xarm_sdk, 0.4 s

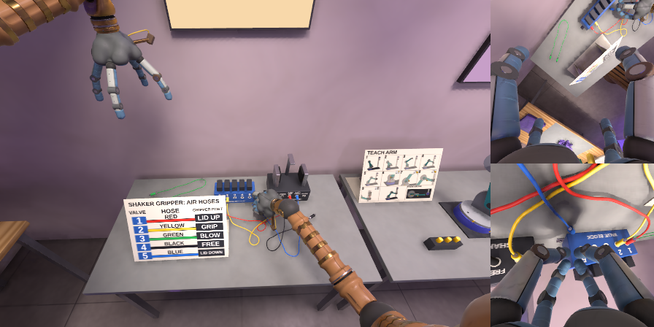R 758 -94 79, 66 34 -67, 31 69 65, 15, tips 0 -18 179, 18 0 179, 0 17 179, -18 0 179. L 765 336 657, 0 0 -100, 0 -100 0, 195, tips 0 110 179, 110 0 179, 0 -110 179, -110 0 179. Base. Camera 120 -2 964, 72 -3 -70, -4 -100 0
right.set_servo_cartesian([757.6, -94.0, 78.9, 135.8, 20.4, 137.4])
right.set_gripper_position(67)
right.move_thumb(0.0, -17.7, 178.7)
right.move_index(17.5, 0.3, 178.6)
right.move_middle(0.3, 17.4, 178.6)
right.move_ring(-17.8, 0.3, 178.6)
left.set_servo_cartesian([764.7, 336.1, 657.4, -180.0, 0.1, 0.0])
left.set_gripper_position(850)
left.move_thumb(0.0, 109.8, 178.8)
left.move_index(109.8, 0.0, 178.8)
left.move_middle(0.0, -109.8, 178.8)
left.move_ring(-109.8, 0.0, 178.8)
base.move(0.0, 0.0, 0.0)

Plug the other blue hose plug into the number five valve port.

right.set_servo_cartesian([757.9, -89.3, 69.7, 139.8, 22.7, 140.3])
right.move_thumb(0.0, -17.5, 178.1)
right.move_index(17.4, 0.4, 178.4)
right.move_middle(0.3, 17.6, 178.6)
right.move_ring(-17.9, 0.3, 178.5)
left.set_servo_cartesian([764.5, 336.0, 657.5, -180.0, 0.1, 0.0])
